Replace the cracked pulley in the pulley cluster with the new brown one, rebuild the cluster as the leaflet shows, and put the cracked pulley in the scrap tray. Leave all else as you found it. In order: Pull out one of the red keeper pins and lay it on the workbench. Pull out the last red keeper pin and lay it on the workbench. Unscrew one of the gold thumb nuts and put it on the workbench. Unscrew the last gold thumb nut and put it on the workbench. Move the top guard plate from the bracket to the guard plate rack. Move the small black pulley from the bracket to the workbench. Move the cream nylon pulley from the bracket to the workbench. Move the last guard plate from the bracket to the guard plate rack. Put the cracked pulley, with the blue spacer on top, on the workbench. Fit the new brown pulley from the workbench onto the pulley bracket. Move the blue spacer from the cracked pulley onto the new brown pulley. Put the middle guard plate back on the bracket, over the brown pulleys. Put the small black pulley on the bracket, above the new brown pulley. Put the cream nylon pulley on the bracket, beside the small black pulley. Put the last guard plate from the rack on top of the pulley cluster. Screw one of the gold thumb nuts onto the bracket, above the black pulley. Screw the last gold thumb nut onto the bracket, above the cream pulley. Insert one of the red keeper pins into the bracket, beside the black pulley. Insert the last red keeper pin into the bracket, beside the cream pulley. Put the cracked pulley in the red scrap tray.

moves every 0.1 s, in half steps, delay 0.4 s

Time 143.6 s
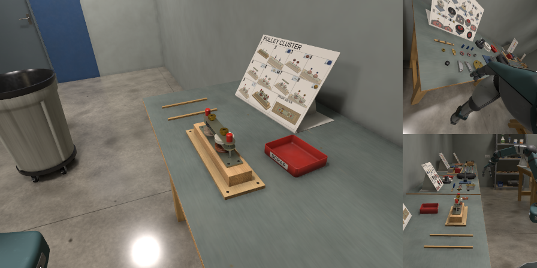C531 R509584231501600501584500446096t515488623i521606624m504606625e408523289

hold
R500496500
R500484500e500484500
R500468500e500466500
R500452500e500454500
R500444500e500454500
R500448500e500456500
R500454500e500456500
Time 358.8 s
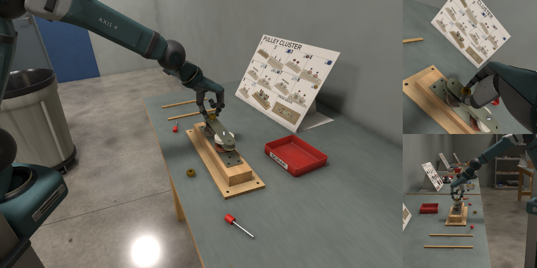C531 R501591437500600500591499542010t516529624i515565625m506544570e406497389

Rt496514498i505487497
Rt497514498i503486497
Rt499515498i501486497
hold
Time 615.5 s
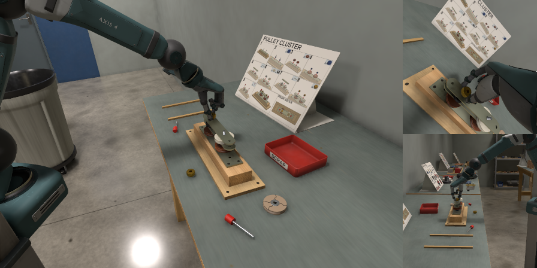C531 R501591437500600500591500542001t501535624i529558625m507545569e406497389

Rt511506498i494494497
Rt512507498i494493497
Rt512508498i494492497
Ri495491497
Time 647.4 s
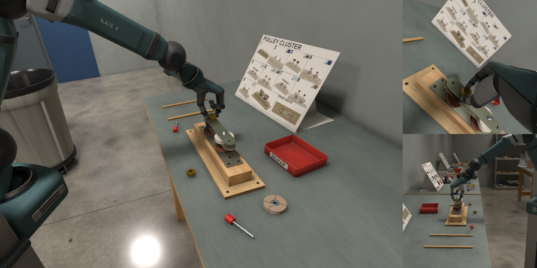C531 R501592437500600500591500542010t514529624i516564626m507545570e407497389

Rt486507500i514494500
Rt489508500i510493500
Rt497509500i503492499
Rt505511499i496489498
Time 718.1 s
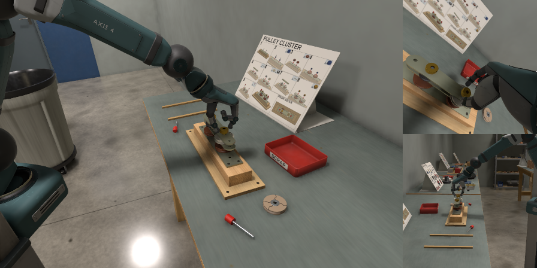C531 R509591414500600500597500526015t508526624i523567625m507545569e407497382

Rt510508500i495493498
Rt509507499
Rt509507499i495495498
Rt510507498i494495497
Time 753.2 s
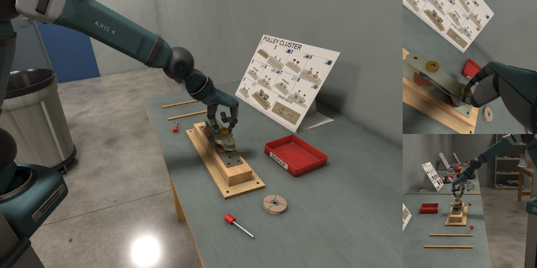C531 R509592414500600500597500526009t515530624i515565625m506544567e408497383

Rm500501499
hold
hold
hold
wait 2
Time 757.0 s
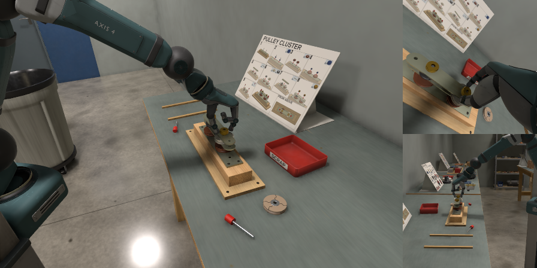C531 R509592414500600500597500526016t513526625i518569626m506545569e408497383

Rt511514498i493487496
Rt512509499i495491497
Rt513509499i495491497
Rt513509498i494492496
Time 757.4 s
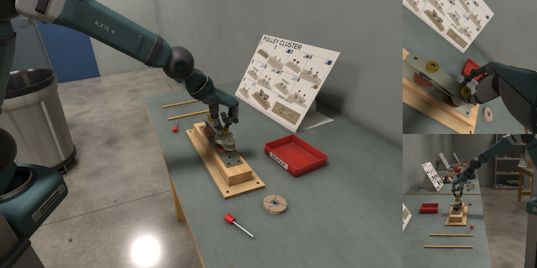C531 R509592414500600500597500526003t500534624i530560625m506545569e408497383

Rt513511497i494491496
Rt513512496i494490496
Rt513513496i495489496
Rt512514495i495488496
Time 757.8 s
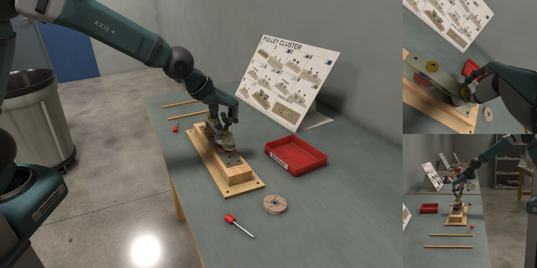C531 R509592414500600500597500526003t504533625i526559625m506545569e408497383

hold
Rt508516495
Rt503498500i498503500
Rt502496500i499506500
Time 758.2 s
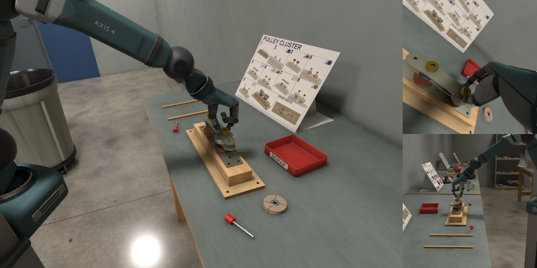C531 R509592414500600500597500526008t510531625i521563626m506545569e408497383

Rt500496500
Rt493498500i506502500
Rt486502500i512497500
Rt484506500i515493500
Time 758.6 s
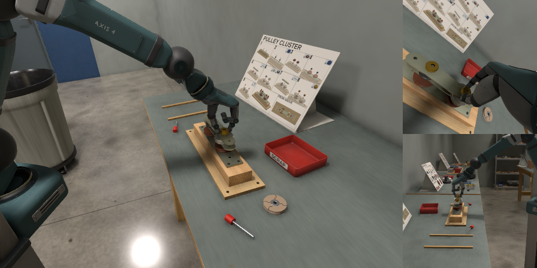C531 R509592413500600500597500526010t516529625i515565626m506545569e408497383

Rt489508499i510492499
Rt498510499i502491499
Rt507513498i495488497
Rt511514498i493486496
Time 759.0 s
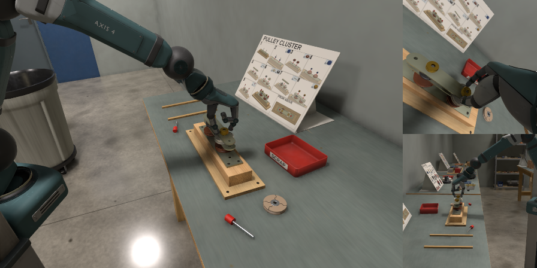C531 R509592414500600500597500526014t507527625i524568626m506545570e408497383

Rt513509499i495491497
Ri495491497
Rt513509498i494492496
Rt513511497i494491496
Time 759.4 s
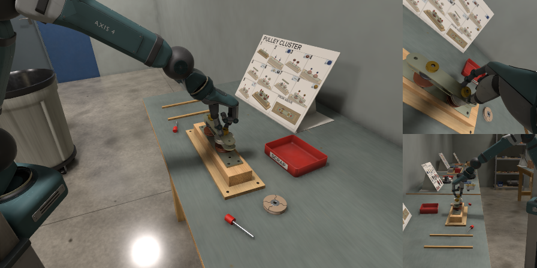C531 R509592414500600500597500526002t501535624i529558625m506545570e408497383

Rt513512497i494490496
Rt513513496i494489496
Rt512514495i494488495
Rt511515495i496487496
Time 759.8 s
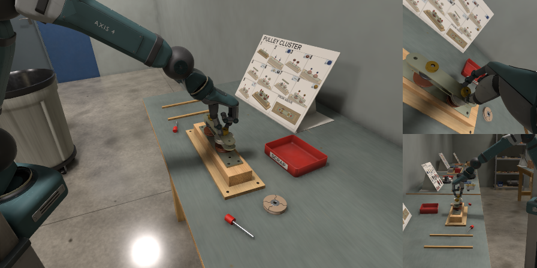C531 R509592414500600500597500526004t504533625i526560625m506545570e408497383

Rt509516495
Rt503500500i498502500
Rt502496500i499504500
Rt501496499i499505499
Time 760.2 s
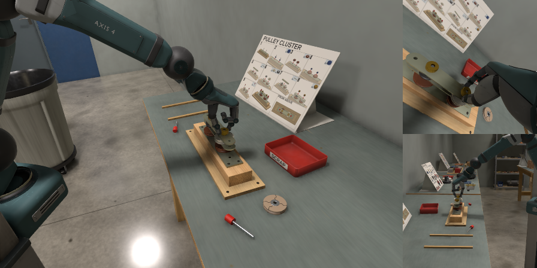C531 R509592414500600500597500526009t511530625i519564626m506545570e408497383

Rt496497499i503503499
Rt489500500i510500500
Rt484505500i514495500
Rt486508500i514493500
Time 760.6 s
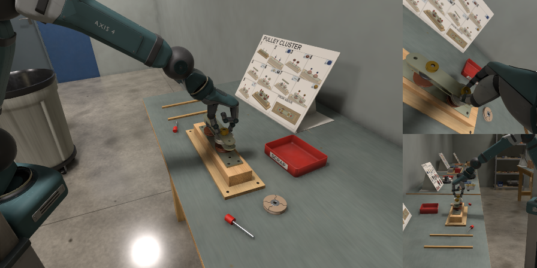C531 R509592414500600500597500526012t516528625i515566626m506545570e408497383

Rt494509500i506492500
Rt504512499i498489498
Rt511514498i493486496
Rt513510499i494489497
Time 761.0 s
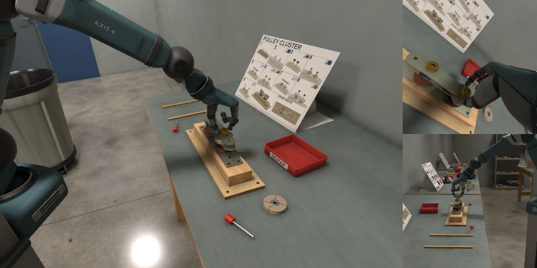C531 R509592414500600500597500526014t506527625i524568625m506545570e408497383

hold
Rt512509499i494491497
Rt513510498i494491496
Rt513511497i493491496
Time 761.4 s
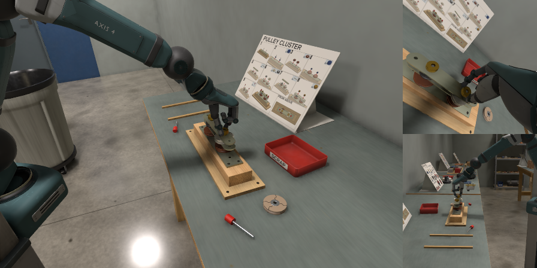C531 R509592413500600500597500526001t501536624i529558625m506545570e408497383

Rt513512496i493490496
Rt513513495i494489495
Ri495488495
Rt510516495
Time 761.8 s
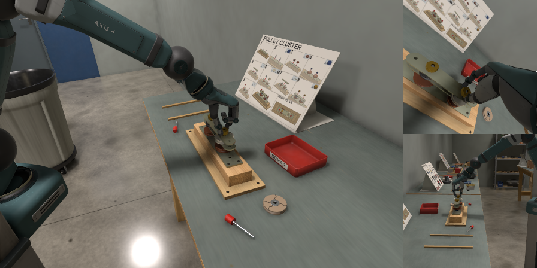C531 R509592414500600500597500526004t504533625i526560626m506545570e408497383

Rt504500499i498501500
Rt502497499i500503500
Rt501496499i499505500
Rt498497500i501504500
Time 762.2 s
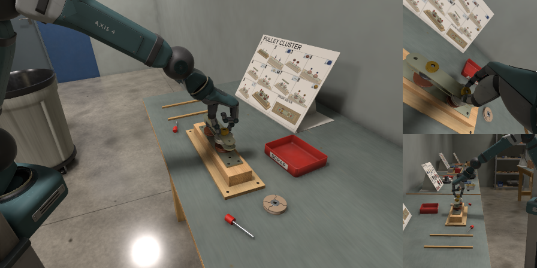C531 R509592414500600500597500526009t513530625i517564625m506545570e408497383

Rt491499500i507501500
Rt485503500i513497500
Rt485507500i515493500
Rt491508500i509492500
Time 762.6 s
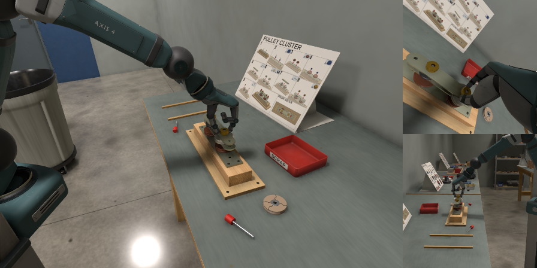C531 R509592414500600500597500526014t517527624i515567625m506545570e408497383

Rt501511500i501490499
Rt508514499i494487497
Rt511514498i493486495
Rt512509499i494491497
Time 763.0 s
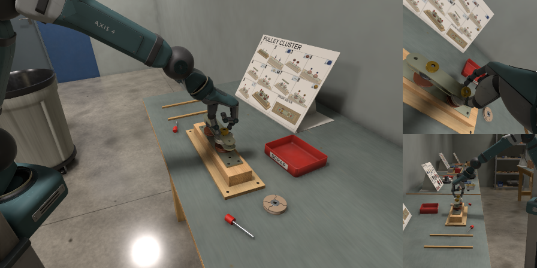C531 R509592414500600500597500526010t501530624i529565626m506545570e408497383

Rt513509499
Rt513509498i494492496
Rt513510497i494491496
Rt514512496i494490495
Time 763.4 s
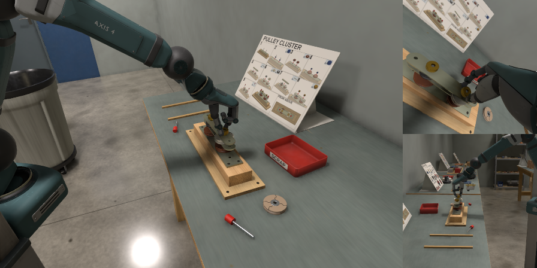C531 R509592414500600500597500526001t501536625i528558625m506545570e408497383

Ri494490496
Rt513514496i494489496
Rt512515495
hold
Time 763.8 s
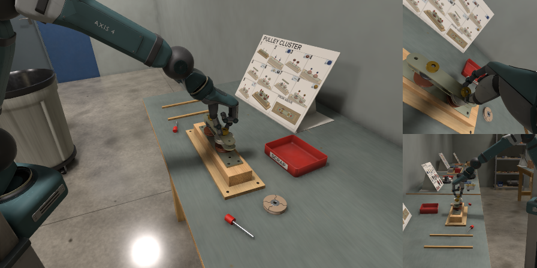C531 R509592414500600500596500526005t504533625i525560625m506545570e408497383

Rt507499500i497504500
Rt504496500i498507500
Rt500494500
Rt494497500i505503500
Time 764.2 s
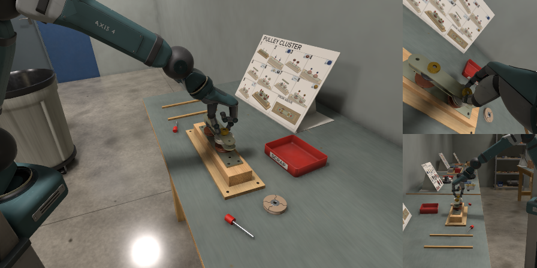C531 R509592415500600500596500527009t510530625i517563625m506545570e408497383

Rt487501500i511499500
Rt484506500i515494500
Rt487508500i511492500
Rt496510499i504491499
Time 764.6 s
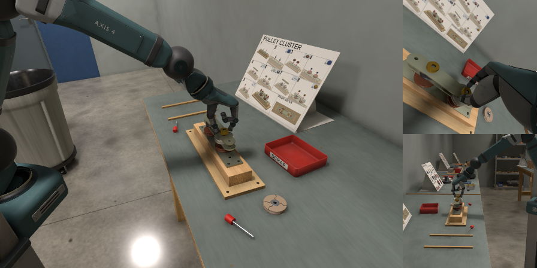C531 R509592414500600500596500526015t517527625i515568625m506545570e408497383

Rt505513499i496488498
Rt511514498i493486496
Rt513509499i494490497
R500500500
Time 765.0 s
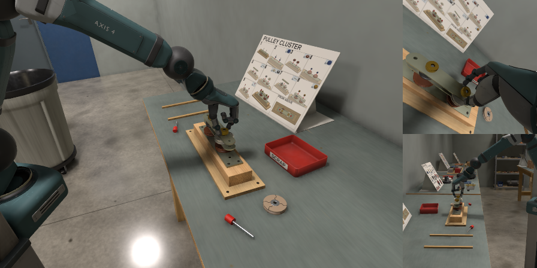C531 R509592413500600500597500526010t501530625i530564625m506545570e408497382

Rt513509498i494491496
Rt513510498i494491496
Rt514510497i494491496
Rt515511497i494490496
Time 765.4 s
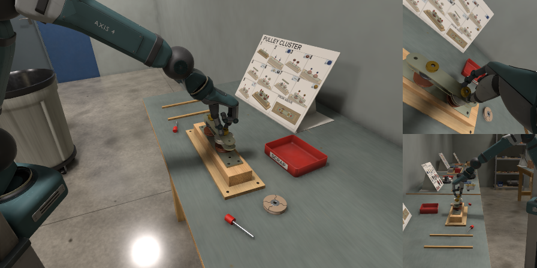C531 R509592414500600500597500526001t502535625i528558625m506545570e408497383

Rt516512496i494490496
Ri495489496
Rt516514496
Rt512512497i498489496
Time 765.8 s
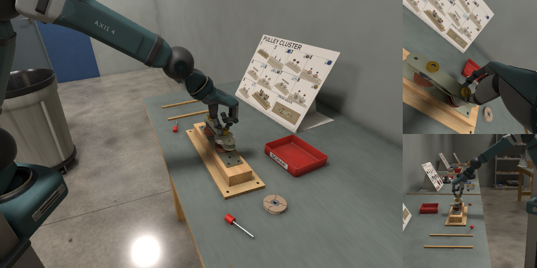C531 R509592414500600500596500526004t503534624i524560625m506545570e408497383

Rt512505499i498496498
Rt512497501i497504500
Rt512495501i497506500
Ri498505500
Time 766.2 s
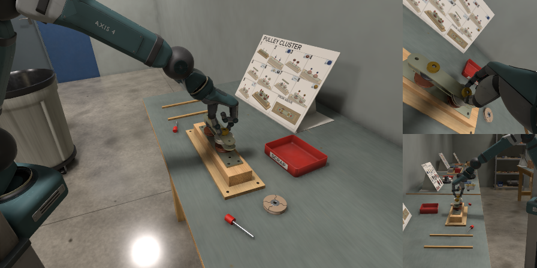C531 R509592414500600500596500527007t505531624i518563625m506545570e408497383

hold
Rt499499500i500501500
Ri501500500
Rt500499500i500499500m500500501
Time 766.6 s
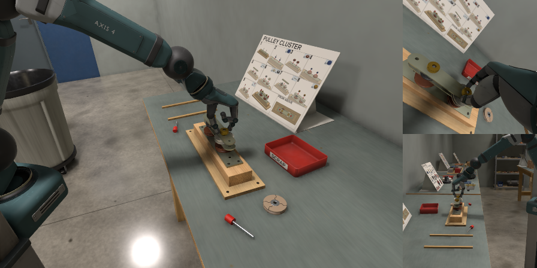C531 R509592414500600500596500526013t515528625i515567625m506545570e408497383

Rt499499500m500500502
hold
R500498500t499496500i500503500m500500502
R500482500t500496500m500500502
R500464500
R497454502503502501500m500500502
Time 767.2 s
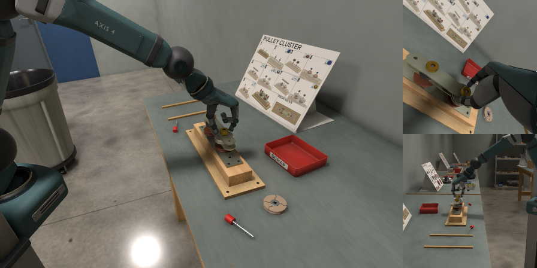C531 R509592414500600500597500526017t515525625i515569625m507544571e408497383

R491454505503504501500m500499501
R484470513505506502500
R478486519508506502500m500499501
R474498523509508504500
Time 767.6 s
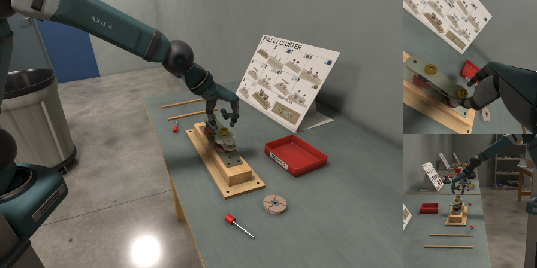C531 R509587414500600500597500526022t515521625i515572625m507544573e406496382

R472498524511508503500
R471498525512510500500
R470500528513510502500
R469500531513508502500
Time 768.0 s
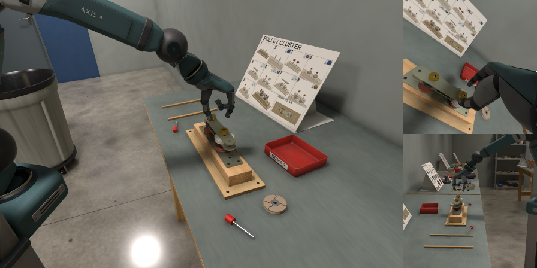C531 R506582416499600505598500522022t515521625i515572625m507543574e402494381

R466500530513508502500
R465500531513508502500
R464500534513508502500
R467504535514508501500
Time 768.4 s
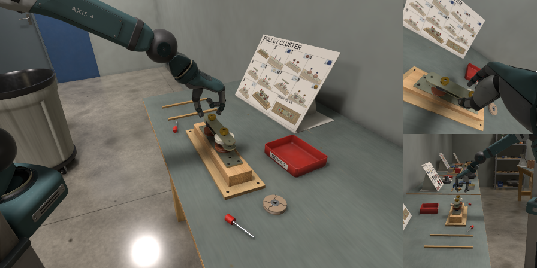C531 R500582422498599513599500515021t515521625i515572625m507543575e398493381

R468506534514508501500
R470512533514508501500
R471516534514508501500
R472518536514506501500
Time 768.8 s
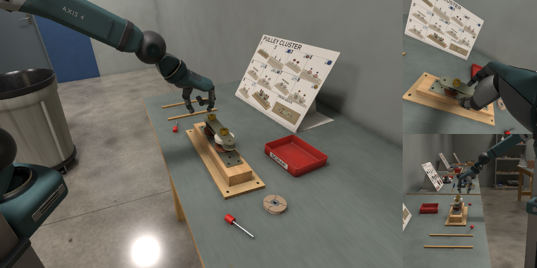C531 R492582429498597522600500509021t515521625i515572625m507543575e393491381

R473516538514506501500
R475518537516506500500
R476520539516506500500
R475520537513504499500
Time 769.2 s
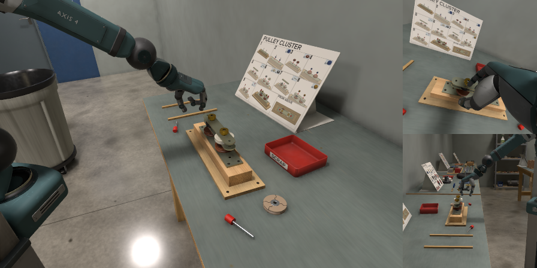C531 R486584436499595532600500504021t515521625i515572625m507543575e390491381

R472518536513502499500
R469518535515502498500
R470516537516502500500
R475516537514502501500
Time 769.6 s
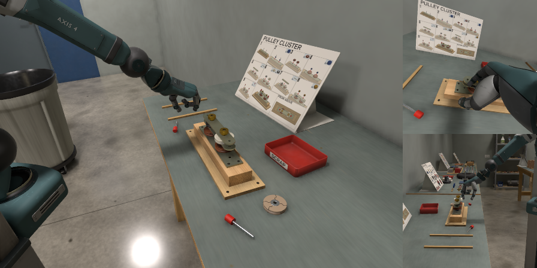C531 R481588443500591542600500500021t515521625i515572625m507543575e390491383

R477514538514502501500
R477514538513500499500
R478516535513500499500
R479520532513500499500
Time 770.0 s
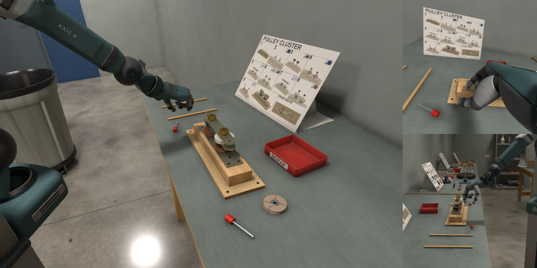C531 R476591451501586551600500498021t515521625i515572625m507543575e390491384

R481522531513500499500
R482526530512500500500
R486532528512500500500
R489538525511500499500
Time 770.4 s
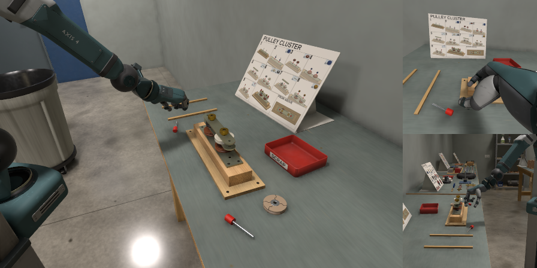C531 R471594458501580559600500497021t515521625i515572625m507543575e391492387

R492540523509500500500
R495540519507500501500
R497540515506500499500
R496542509
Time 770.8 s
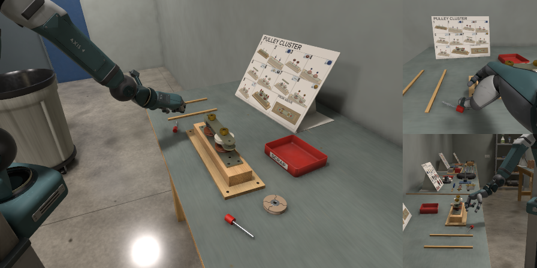C531 R468600464502575566600500497021t515521625i515572625m507543575e395494392

R496544505
R498530501
R500512500
hold
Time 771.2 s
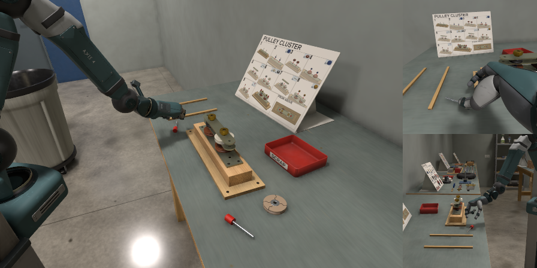C531 R467608468502572569600500497021t515521625i515572625m507543575e401498398

hold
hold
hold
hold
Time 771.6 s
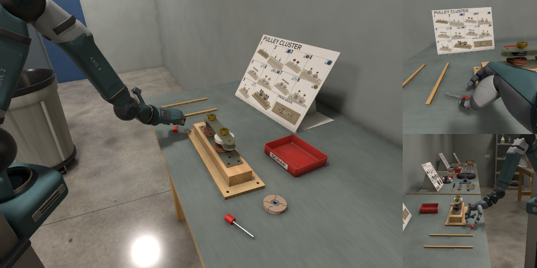C531 R467613468502572570600500497021t515521625i515572625m507543575e405501402

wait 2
R499504498
R497508499
R496510500
R497512502500500500500
R497512499
R497512499
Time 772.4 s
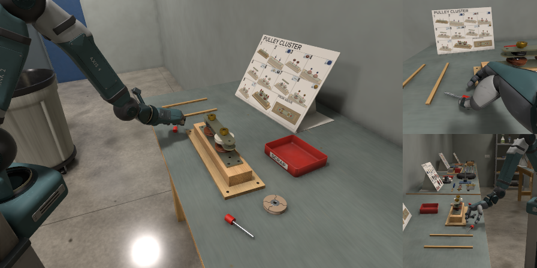C531 R467614468502572570600500497021t515521625i515572625m507543575e405501402

R497512499
R498512501500500500500
R498512501
R498510501
